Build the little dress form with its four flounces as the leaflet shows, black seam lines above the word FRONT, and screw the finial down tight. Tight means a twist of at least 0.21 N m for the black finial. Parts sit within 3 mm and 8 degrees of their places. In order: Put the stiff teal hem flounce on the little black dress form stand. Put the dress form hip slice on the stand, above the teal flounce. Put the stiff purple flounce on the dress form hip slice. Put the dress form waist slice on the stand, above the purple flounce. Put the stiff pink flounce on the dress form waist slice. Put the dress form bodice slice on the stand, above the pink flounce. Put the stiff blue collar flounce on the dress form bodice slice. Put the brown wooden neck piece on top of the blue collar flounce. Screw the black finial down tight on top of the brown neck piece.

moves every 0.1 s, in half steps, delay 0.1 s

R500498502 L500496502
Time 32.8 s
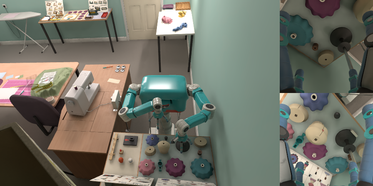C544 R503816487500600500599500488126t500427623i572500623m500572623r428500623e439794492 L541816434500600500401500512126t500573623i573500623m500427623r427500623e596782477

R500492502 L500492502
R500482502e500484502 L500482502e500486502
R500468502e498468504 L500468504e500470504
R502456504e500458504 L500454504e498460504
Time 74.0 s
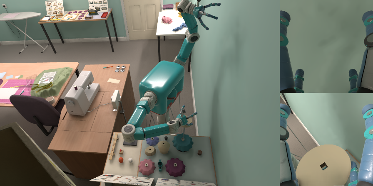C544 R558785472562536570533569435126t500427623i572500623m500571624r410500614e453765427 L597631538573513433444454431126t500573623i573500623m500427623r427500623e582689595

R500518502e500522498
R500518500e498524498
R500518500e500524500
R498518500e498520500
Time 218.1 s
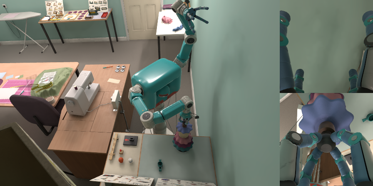C544 R553798469500600500401500486022t500482622i518500622m500517622r483500623e486760448 L576631531551513415427454449126t500573623i573500623m500427623r427500623e577689589

R500510500
R500512500500506500500
R498512500500544500500
R498512500500586500500
R500512500502606502500
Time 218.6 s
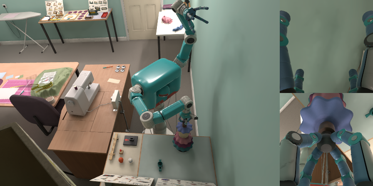C544 R553798469501600500400501508022t500481622i518500622m500517622r483500622e485760448 L576631531551513415427454449126t500573623i573500623m500427623r427500623e577689589

R500512500502610502500
R498512500500612502500
R498512500500612502500e498494500
R498512500500610502500
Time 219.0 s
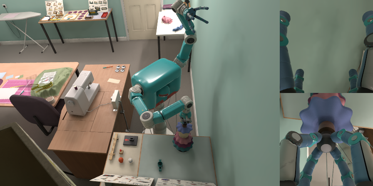C544 R553798469501600500437500577022t500481622i518500622m500517622r483500622e485759448 L576631531551513415427454449126t500573623i573500623m500427623r427500623e577689589

R498512500500610502500
R498512500502612500500
R498512500502612500500
R496512500502610502500e498494500
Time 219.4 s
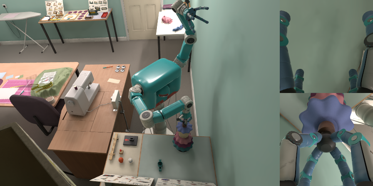C544 R553799469501600500512500599022t500481622i518500622m500517622r483500622e485757448 L576631531551513415427454449126t500573623i573500623m500427623r427500623e577689589

R496512500502610502500
R498512500502612502500i468499478r533499478
R496512500502612502500
R496512500502612502500
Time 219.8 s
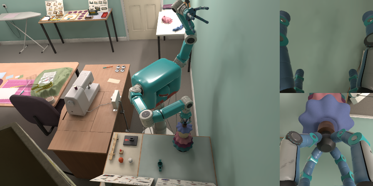C544 R553799469501600500580499560022t500482622i518500622m500517622r483500622e484755448 L576631531551513415427454449126t500573623i573500623m500427623r427500623e578689589

R498512500500612502500e496494500
R498512502500612502500e496494500
R496512502502606500500e498496500
R498512502502568500500
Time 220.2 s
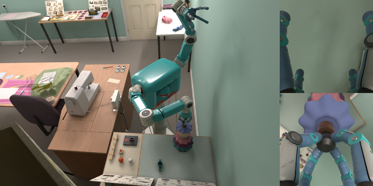C544 R553799469501600499600499494022t500482622i518500622m500517622r483500622e484753448 L576631531551513415427454449126t500573623i573500623m500427623r427500623e577689589

Ri468499478r533499479
Ri468499478r533499479
Ri468499478r533499478
R498512502502508502500i468499478r533499478
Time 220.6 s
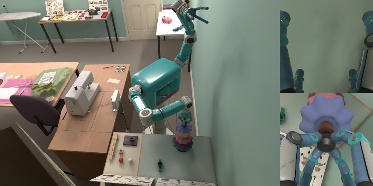C544 R553799469501600499594499466022t500482622i518500622m500517622r483500623e484752448 L576631531551513415427454449126t500573623i573500623m500427623r427500623e577689589

R498512502502534502500i468499478r533499478
R500512502500556500500i468499478r533499478
R500512502500546500500i468499478r533499478
Ri468499478r533499478
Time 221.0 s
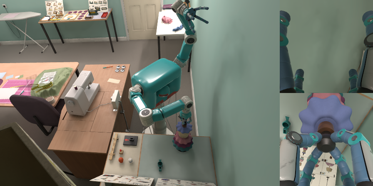C544 R553799469501600499585499447022t500482622i518500622m500517622r483500623e484752449 L576631531551513415427454449126t500573623i573500623m500427623r427500623e578689589

Ri468499478r533498478
Ri468498478r533498478
R500510500502502500500i468498478r533498478
R500504500502496500500i468498478r533498478
R500498502502488502500i468498478r532498478
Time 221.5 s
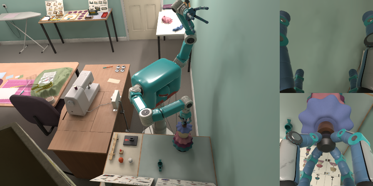C544 R553799469501600499581499442022t500482622i518500622m500517622r483500623e484752449 L576631531551513415427454449126t500573623i573500623m500427623r427500623e577689589

R500498502t500523486i468498478r532498478
R500498502500498500500i468498478r533498478
Ri468498478r533498478
Ri468498478r533498478
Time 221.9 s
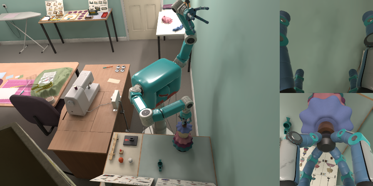C544 R553798469500600500585500447022t500481622i518500622m500517622r483500623e484752449 L577631530551513415427454449126t500573623i573500623m500427623r427500623e577689589

Rt500518491i474498485m500476486r526498486
Rt500506497i490499496m500491496r510499496
Rt500499500i501500500m500501500r499500500
Rt500498500i502500500m500502500r498500500
Rt500497500i503500500m500503500r497500500
Rt500496500i504500500m500503500r497500500
Rt500487500i513500500m500514500r485500499
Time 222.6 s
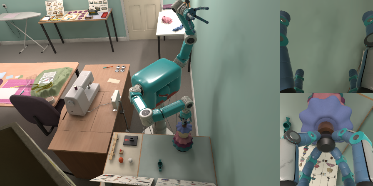C544 R553799469500600500585500447029t500478622i521500623m500520622r479500623e484752449 L576631530551513415427454449126t500573623i573500623m500427623r427500623e577689589

hold
Rt500492501i510500500m500511501r489500500
hold
R498492500
